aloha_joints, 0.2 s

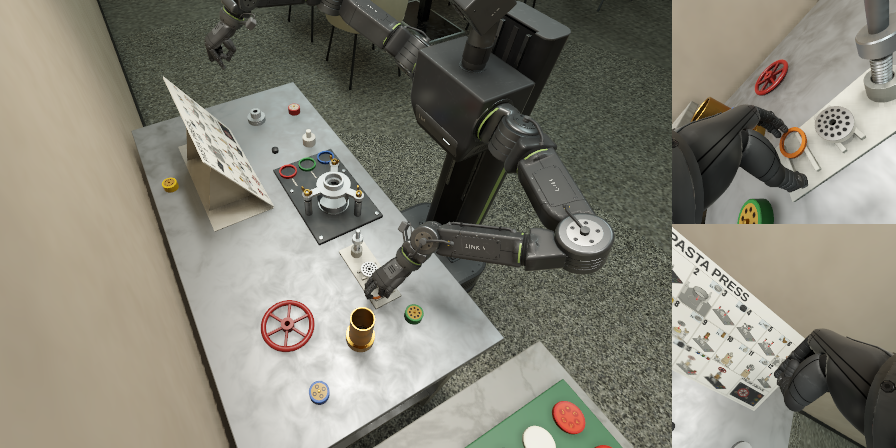R joints 133 58 -121 75 97 -67 19, 597 -417 313, 0 0 -100, 100 -9 0, 0, tips 18 37 68, 14 41 105, 5 36 62, -8 34 56, -19 32 50. L joints 99 75 -120 125 43 -52 70, 467 292 34, 0 0 -100, -100 -1 0, 61, tips 13 -3 105, 20 -76 105, 6 -76 105, -8 -34 55, -18 -33 50. Torso joints 588. Base. Camera 783 643 916, -28 -53 -80, -89 46 0
[1.735, 1.308, -2.102, 2.185, 0.746, -0.916, 1.219, 0.75, 0.013, -0.003, 0.105, 0.020, -0.076, 0.105, 0.006, -0.076, 0.105, -0.008, -0.034, 0.055, -0.018, -0.033, 0.050, 2.318, 1.012, -2.111, 1.307, 1.696, -1.164, 0.333, 0.00, 0.018, 0.037, 0.068, 0.014, 0.041, 0.105, 0.005, 0.036, 0.062, -0.008, 0.034, 0.056, -0.019, 0.032, 0.050, 0.588, 0.000, 0.000, 0.000]

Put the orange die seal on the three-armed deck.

[1.731, 1.307, -2.104, 2.183, 0.741, -0.912, 1.221, 0.75, 0.013, -0.002, 0.104, 0.020, -0.076, 0.105, 0.006, -0.076, 0.105, -0.008, -0.034, 0.055, -0.017, -0.033, 0.050, 2.318, 1.012, -2.111, 1.307, 1.696, -1.164, 0.333, 0.00, 0.018, 0.037, 0.067, 0.014, 0.040, 0.105, 0.006, 0.037, 0.062, -0.008, 0.034, 0.056, -0.019, 0.032, 0.050, 0.588, 0.000, 0.000, 0.001]
